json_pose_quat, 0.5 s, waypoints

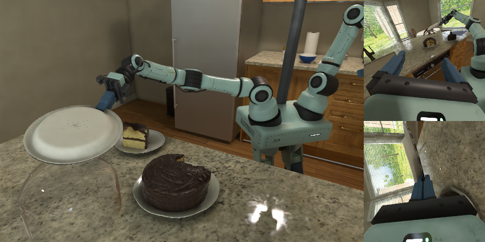R 225 -857 228, 73 -52 -43, -44 12 -89, 6. L 273 117 286, 20 -98 -7, -90 -16 -40, 94. Camera 1025 -790 532, -88 21 -42, 24 97 -2
{"right": {"position": [0.225, -0.857, 0.228], "rotation": [0.206, -0.447, 0.720, -0.490], "gripper": 0.006}, "left": {"position": [0.273, 0.117, 0.286], "rotation": [0.312, 0.461, -0.568, 0.607], "gripper": 0.094}}

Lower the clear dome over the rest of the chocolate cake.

{"right": {"position": [0.131, -0.837, 0.230], "rotation": [0.222, -0.464, 0.720, -0.466], "gripper": 0.000}, "left": {"position": [0.272, 0.118, 0.286]}}
